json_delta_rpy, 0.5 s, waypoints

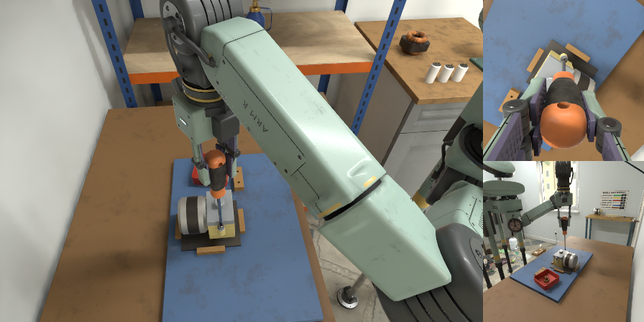R 674 -102 253, 1 1 -100, 91 42 1, 31. Camera 710 239 632, -16 -67 -73, -97 23 0

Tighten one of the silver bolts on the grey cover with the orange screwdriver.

{"arm": {"position": {"x": -4.9, "y": 1.5, "z": -2.1}, "rotation": {"roll": -0.4, "pitch": 0.6, "yaw": -66.8}, "grip": 0.17}}
